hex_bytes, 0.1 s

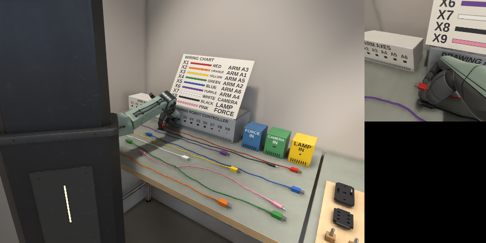R -88 473 1191, -40 86 30, 60 0 80, 9, tips 20 36 149, 21 76 150, 8 52 90, -14 49 80. Base. Camera 493, 2 36 93, 100 -4 0

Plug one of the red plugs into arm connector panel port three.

800800800800800800F7180081A8007FA7E5800800800800800800800800800800
